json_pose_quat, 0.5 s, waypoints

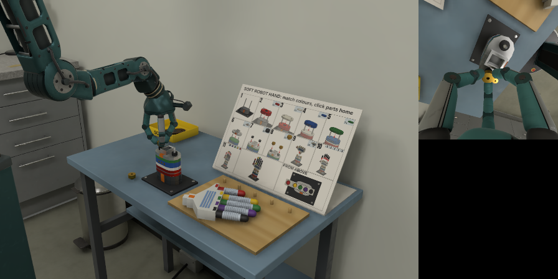R 477 -105 133, 0 0 -100, -89 45 0, 18, tips 0 -17 151, 15 9 151, -15 9 152. Base. Camera -506 -655 590, 86 34 -38, 37 -93 -1
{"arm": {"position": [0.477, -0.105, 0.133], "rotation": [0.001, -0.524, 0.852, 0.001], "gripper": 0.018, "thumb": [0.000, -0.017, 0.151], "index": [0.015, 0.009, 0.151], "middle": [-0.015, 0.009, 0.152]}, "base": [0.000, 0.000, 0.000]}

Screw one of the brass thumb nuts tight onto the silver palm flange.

{"arm": {"position": [0.477, -0.105, 0.134], "rotation": [-0.002, -0.152, 0.988, 0.003], "gripper": 0.003, "thumb": [0.000, 0.001, 0.141], "index": [-0.008, -0.004, 0.136], "middle": [0.009, -0.005, 0.135]}, "base": [0.000, 0.000, 0.001]}
